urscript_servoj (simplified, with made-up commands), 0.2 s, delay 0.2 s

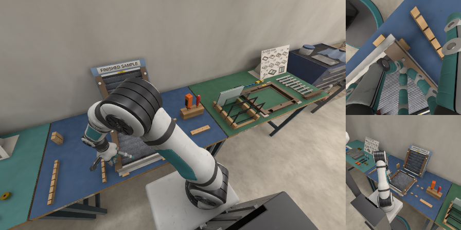R joints -45 32 110 0 39 50, 413 359 106, 0 0 -100, 100 -9 0, 14, tips 0 -15 147, 106 -34 135, 9 12 147, -9 12 146, -106 -34 135. Torso joints 753. Base. Camera 12 158 845, 59 -26 -76, -40 -92 0
servoj([-0.7914, 0.5544, 1.9124, 0.0021, 0.6779, 0.8813])
rq_move(232)
set_thumb([0.000, -0.015, 0.147])
set_index([0.106, -0.034, 0.135])
set_middle([0.009, 0.012, 0.147])
set_ring([-0.009, 0.012, 0.146])
set_little([-0.106, -0.034, 0.135])
set_torso([0.753])
set_base([0.000, 0.000, 0.0000])

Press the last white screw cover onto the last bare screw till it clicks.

servoj([-0.7961, 0.5893, 1.9126, 0.0025, 0.6435, 0.8827])
rq_move(238)
set_thumb([0.000, -0.013, 0.146])
set_middle([0.007, 0.011, 0.146])
set_ring([-0.007, 0.012, 0.145])
set_little([-0.105, -0.034, 0.135])
